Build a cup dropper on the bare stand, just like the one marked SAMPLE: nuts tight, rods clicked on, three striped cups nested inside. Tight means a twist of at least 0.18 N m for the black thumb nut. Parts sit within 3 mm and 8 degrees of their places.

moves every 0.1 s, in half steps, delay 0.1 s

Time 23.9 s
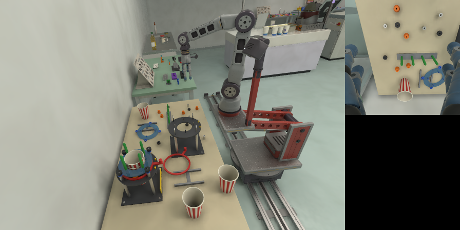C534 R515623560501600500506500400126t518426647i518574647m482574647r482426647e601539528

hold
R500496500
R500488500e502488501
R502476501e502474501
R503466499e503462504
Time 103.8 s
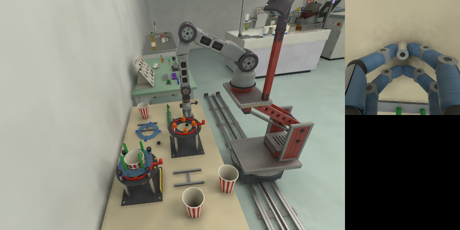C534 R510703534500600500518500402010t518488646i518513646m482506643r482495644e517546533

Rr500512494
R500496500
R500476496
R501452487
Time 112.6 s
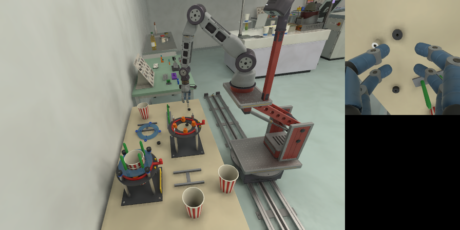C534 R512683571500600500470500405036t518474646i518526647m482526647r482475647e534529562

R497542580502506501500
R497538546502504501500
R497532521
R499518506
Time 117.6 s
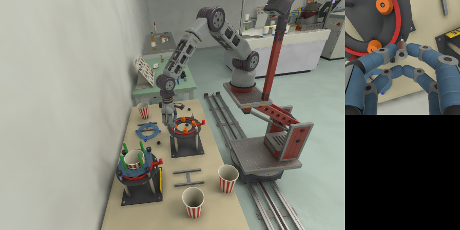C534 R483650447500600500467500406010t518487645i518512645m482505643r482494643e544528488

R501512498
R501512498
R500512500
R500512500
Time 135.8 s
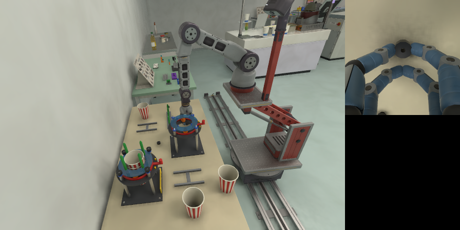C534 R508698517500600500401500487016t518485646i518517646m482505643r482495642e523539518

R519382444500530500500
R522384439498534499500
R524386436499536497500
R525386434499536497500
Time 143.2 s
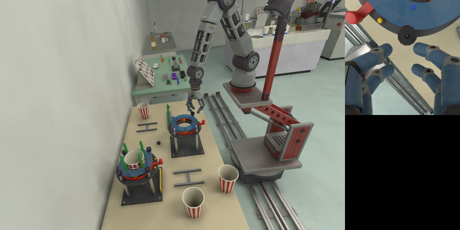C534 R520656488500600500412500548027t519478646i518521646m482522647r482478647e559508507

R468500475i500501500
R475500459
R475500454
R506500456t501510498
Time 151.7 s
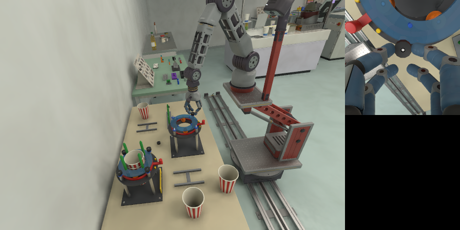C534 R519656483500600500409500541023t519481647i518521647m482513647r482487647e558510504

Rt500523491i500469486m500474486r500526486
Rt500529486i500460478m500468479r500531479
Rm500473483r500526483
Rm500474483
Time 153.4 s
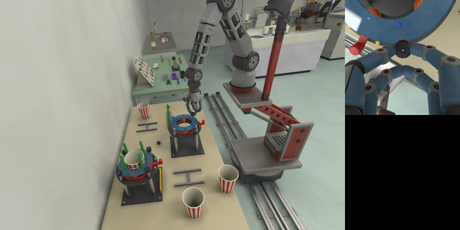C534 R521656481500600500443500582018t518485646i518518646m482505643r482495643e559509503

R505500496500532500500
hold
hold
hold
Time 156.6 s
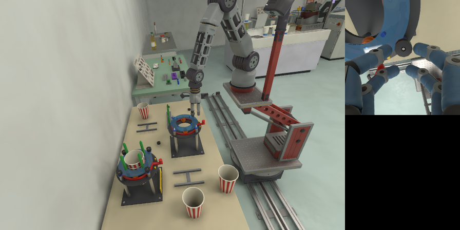C534 R522656478500600500512500599035t518475646i518527646m482517645r482482645e560510501

R499496502t500498500i500500501m500507501r500493501
R497476501t500495500i500504501m500508501r500492501
R486458497t500494500i500504500
R444460490m500505500r500495500
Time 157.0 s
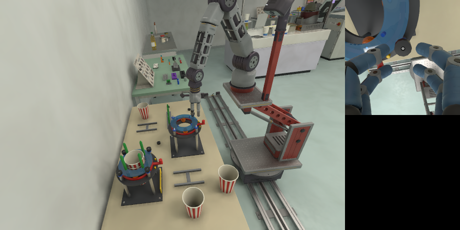C534 R522653478500600500512500599042t518472647i518529647m482527647r482473646e563507503

R399476480i500501500
R374490476r500499500
R372496475
R371502477
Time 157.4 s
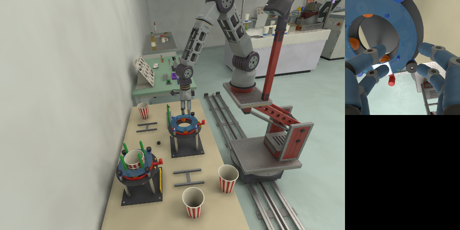C534 R501648474500600500512500599046t518469647i518531647m482531646r482469646e553514502

R371510477
R382534478
R397562479
R421592486
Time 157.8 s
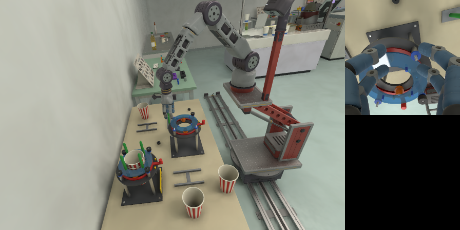C534 R475653470501600500512500599046t518469647i518531647m482531646r482469646e537529499

R442614489
R459626491
R467626493
R475608495
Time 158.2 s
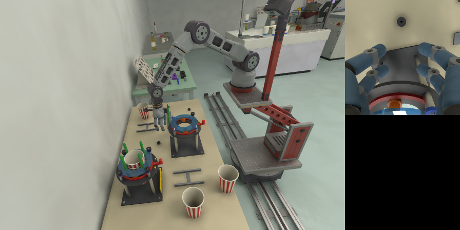C534 R464676468501600500512500599046t518469647i518531647m482531646r482469647e524549494

R481586497
R489560499
R496542500
R500520500
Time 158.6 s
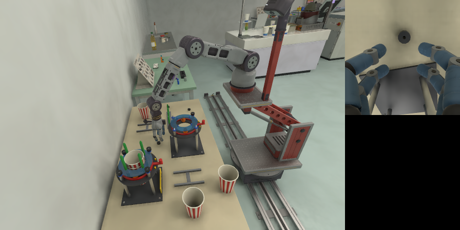C534 R460693467500600500512500599046t518469647i518531647m482531646r482469647e519561493

hold
hold
R501526503500494500500t500502500i500498500m500499500r500502500
R499550506500488500500t500505500i500494500m500495500r500505500
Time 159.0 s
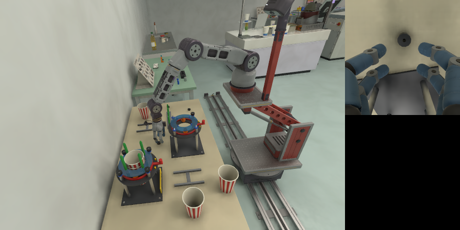C534 R460694467500600500512500599046t518469647i518531647m482531646r482470647e518562493

R499556506501490498500t500508500i500491500m500492500r500508500
R501540503500496500500t500510500i500489500m500489500r500510500
R500524500t500511500i500489500m500489500r500511500
Rt500511500i500488500m500488500r500512500
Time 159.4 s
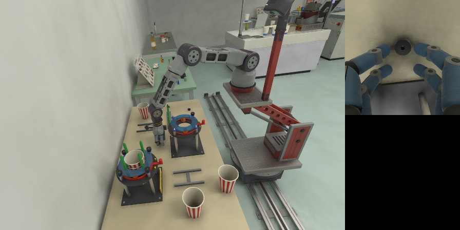C534 R460705468500600500506500600027t518479647i518521647m482522646r482478647e516569492

Rt500504498i500492497m500494498r500506498
Rt500513493i500478489m500483491r500517491
Rt500523488i500465480m500473484r500527484
Rt501526487i500465480m500474484r500526484
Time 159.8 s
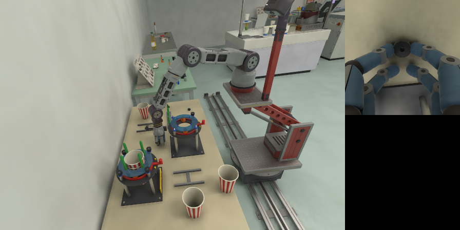C534 R460705468500600500506500600019t518482646i518517646m482507642r482493642e516569492

Rt501528486i500464480m500478487r500522487
Rm500478488
R500496500
R500478500500498500500
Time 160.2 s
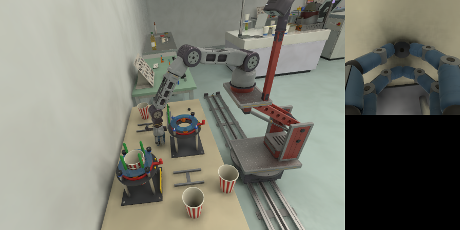C534 R460705468500600500506500600018t519483646i518517646m482505641r482495641e516569492

R503450499500494500500
R506412494500478500500
R508386490500462500500
R510372487500452500500
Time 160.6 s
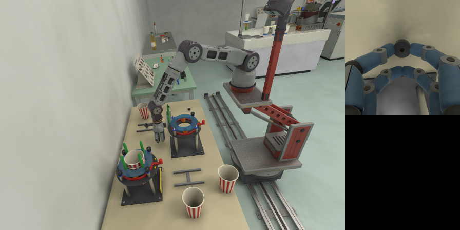C534 R461692468500600500496500600018t519483646i518517646m482505641r482495641e521557493

R511374488501446498500
R515384485503434499500
R517400482503422499500
R522426478501410498500
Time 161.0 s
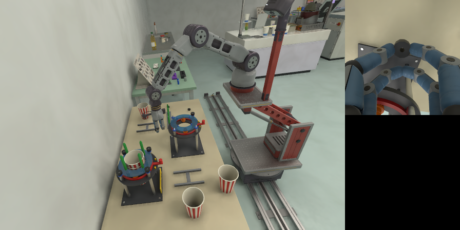C534 R463667465500600500454500589018t519483646i518517646m482505641r482495641e529540494

R522450478501402498500
R523466476500400500500
R523472476500400500500
R523476476500400500500
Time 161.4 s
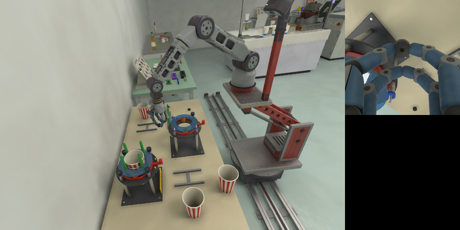C534 R468656460500600500408500539018t519483646i518517646m482505641r482495641e535534493

R522480478501400498500
R523482476501400498500
R521482475500398500500
R523482476500398500500
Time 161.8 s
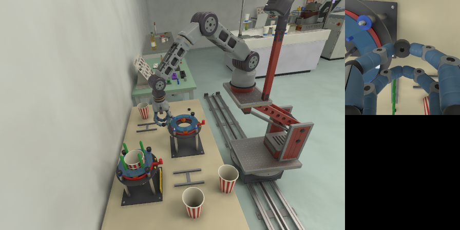C534 R472652455500600500405500468018t519483646i518517646m482505641r482495641e538531491

R522484478500400500500t499527487i501464480
R523486476500400500500i501464480
R523488476500400500500i501464480
R523492476502398501500i501463480
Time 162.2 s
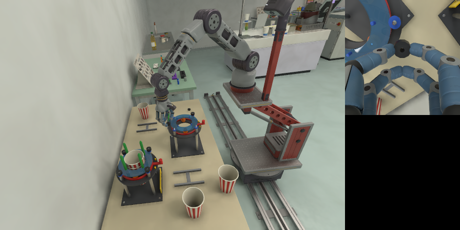C534 R477649450500600500450500413018t518483646i518517646m482505641r482495641e542529489

R523496476502398501500i501463480
R523500476500400500500i501463480
R522502478500402500500t501526487i501463479
R518504480500416500500i501462479
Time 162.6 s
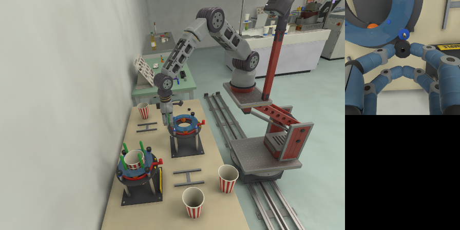C534 R481648445500600500520500402018t518484646i518517646m482505641r482495641e544528487

R513508484500434500500i501462479
R508516490500458500500i501462479
R506520494500478500500i501463479
R503516499i501463479
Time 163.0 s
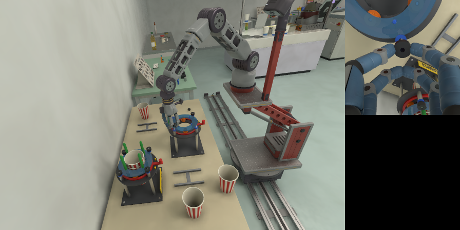C534 R484650442500600500558500419018t518484646i518517646m482505641r482495641e544529485

R500506500500498500500i501462479
Ri501462479
Ri501462479
Ri501462479
R498502503i501462479
R495506504i502462479
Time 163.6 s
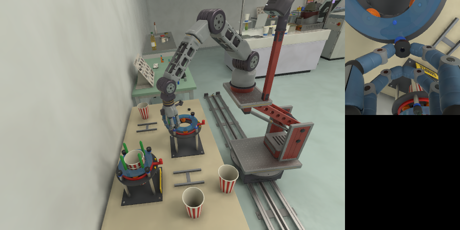C534 R484652442500600500560500420018t518484646i518517646m482505641r482495641e544530485

R495508504i502462479
R497510501i502462479
R500510500i502462479
R500512500i502462479
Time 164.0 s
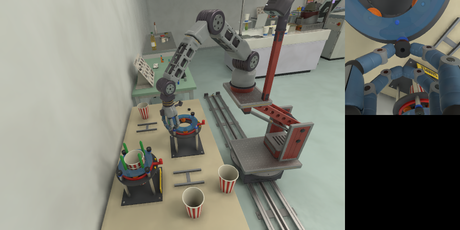C534 R483654443500600500560500420018t518484646i518517646m482505641r482495641e543531485

R500510500i502462479
R500510500i502462479
R500506500i502462479
Ri502462479
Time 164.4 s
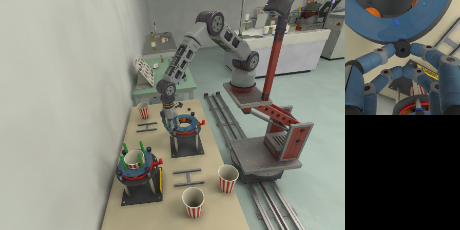C534 R483656442500600500560500420018t518484646i518518646m482505641r482495641e542532484

Ri502462479
Ri502462479
Rt500521490i502468484m500482490r500518490
R502498501t500508497i501487496m500493497r500507497
R502496501t500499500i500500501m500500501r500501500
Ri500501500m500501500r500499500
R501498503
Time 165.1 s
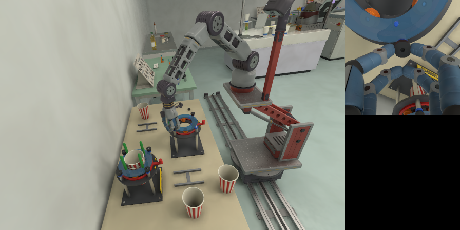C534 R483655443500600500560500420022t518482646i518519648m482506643r482493642e543532484

R491500511t500500499i500500499m500500499r500500499
R482500520t500498499i500501499m500502499r500498499
R472500510t500497500i500500499m500502500r500498500
R467500489t500499500i500495498m500502500
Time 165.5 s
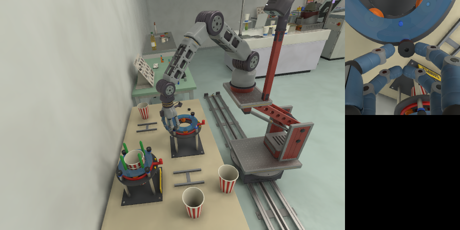C534 R482655445500600500560500420033t518481645i518530648m482508642r482492641e541532486

R488502464i500490497
R523500451i500489497
R541500472t500499501i500496500m500506502r500495502
R539500508i500500501m500509503r500491503
